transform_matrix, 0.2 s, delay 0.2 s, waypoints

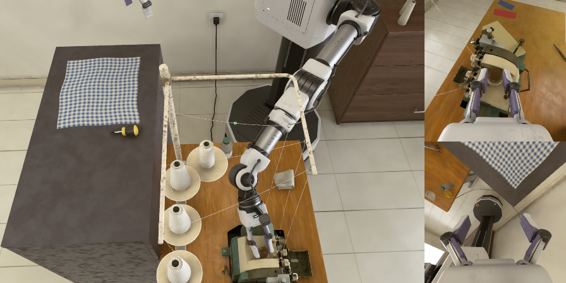R 584 -276 469, 0 9 -100, -5 -100 -9, 96. L 829 468 195, 36 70 -62, 89 -46 0, 30. Camera 1110 534 1196, -38 -36 -85, -68 73 0
right matrix: 0.999 -0.048 -0.002 0.584 -0.048 -0.995 0.088 -0.276 -0.006 -0.087 -0.996 0.469; gripper: 0.096
left matrix: 0.286 0.888 0.361 0.829 0.547 -0.460 0.699 0.468 0.787 -0.003 -0.617 0.195; gripper: 0.030

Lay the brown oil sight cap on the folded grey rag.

right matrix: 0.999 -0.048 0.002 0.584 -0.049 -0.996 0.079 -0.277 -0.001 -0.079 -0.997 0.469
left matrix: 0.413 0.745 0.525 0.828 0.456 -0.668 0.589 0.469 0.789 -0.004 -0.615 0.195; gripper: 0.037
